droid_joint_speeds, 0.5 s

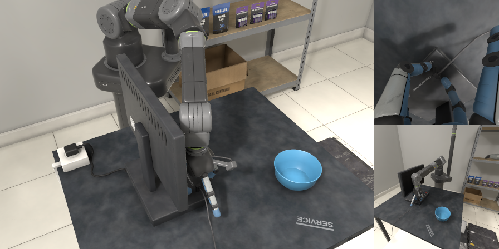R joints 109 -68 127 66 -127 -69 -115, 463 432 52, -1 0 -100, 70 -71 -1, 35, tips 0 -26 147, 115 0 129, 0 25 147, -115 0 129. Camera 1084 642 836, -72 -27 -65, -33 95 -3

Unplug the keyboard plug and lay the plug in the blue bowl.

[0.00, 0.00, 0.00, 0.00, 0.00, 0.00, 0.00, 0.84, 0.000, 0.011, 0.001, 0.000, 0.000, 0.000, 0.000, -0.011, 0.001, 0.000, 0.000, 0.000]
